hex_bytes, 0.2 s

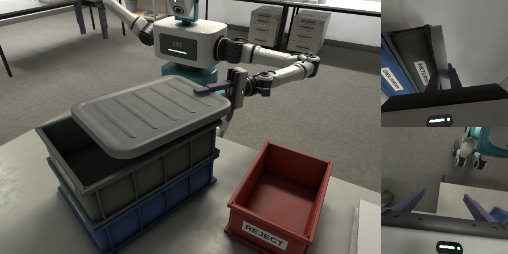R -425 349 1229, 0 100 0, 86 0 -52, 128. L 26 393 730, -87 -6 -49, 4 -100 5, 23. Camera 651, 0 57 82, 100 -1 0

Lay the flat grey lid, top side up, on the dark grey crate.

80080080080080080000080279280988B7F97C8FFF
